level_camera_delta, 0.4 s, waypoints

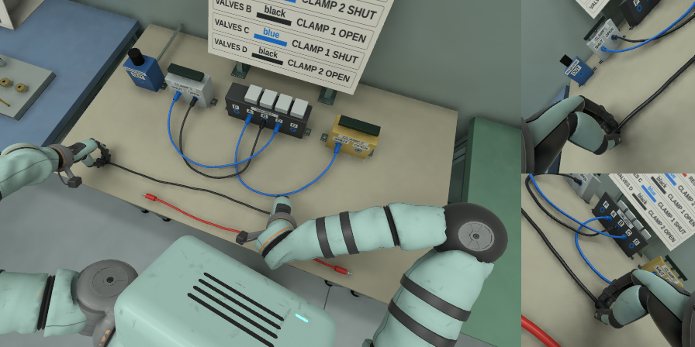R 46 675 151, 0 100 0, 25 0 97, 10, tips 12 26 104, 20 48 105, 5 49 105. L -451 675 306, 0 100 0, -30 0 -96, 8, tips 13 -28 104, 20 -49 105, 5 -49 105. Base. Camera 687, 0 93 37, 100 0 0

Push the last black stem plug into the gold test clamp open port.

R506475505500500500490t503524490i498488495m499489495 L522474500500500500492t502479491i498511495m499512494 B500500500
